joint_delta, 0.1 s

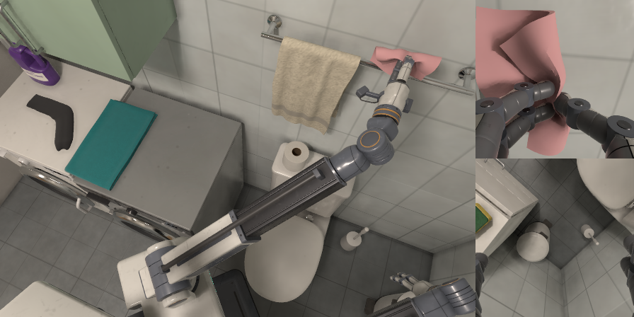R joints 0 106 239 0 -106 -90, 684 -171 1146, 0 0 -100, 0 100 0, 126, tips 0 -75 146, 12 74 147, -12 74 147. L joints 1 122 247 -65 -46 -127, 800 341 1582, 74 66 11, -11 -4 99, 0, tips 0 7 142, 12 -8 145, -12 -7 144. Torso joints 698. Camera 221 -28 2214, 14 41 -90, 92 -38 -3

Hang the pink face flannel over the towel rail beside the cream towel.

L520488518499534495500t500479487i500519491m500517491
